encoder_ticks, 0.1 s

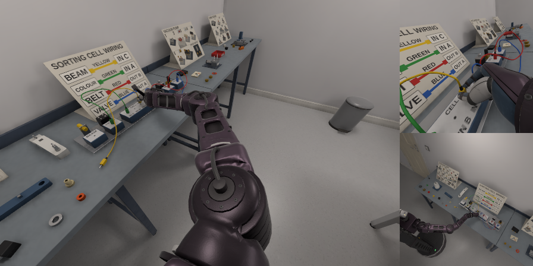R joints 69 67 -81 58 25 -28 138, 619 -590 82, 83 7 -55, 11 -99 5, 3, tips 13 27 104, 13 49 106, 5 38 55, -9 35 48, -18 34 44. Torso joints 568. Base. Head -68 44. Camera 81 -80 493, 27 -66 -70, -93 -38 0
2828,2807,1126,2703,2332,1734,3621,3,13,27,104,13,49,106,5,38,55,-9,35,48,-18,34,44,568,0,0,2048,1275,2549

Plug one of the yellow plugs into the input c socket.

2820,2801,1128,2692,2328,1742,3627,0,13,34,103,15,40,103,5,38,55,-9,36,48,-18,34,44,568,0,0,2048,1275,2549
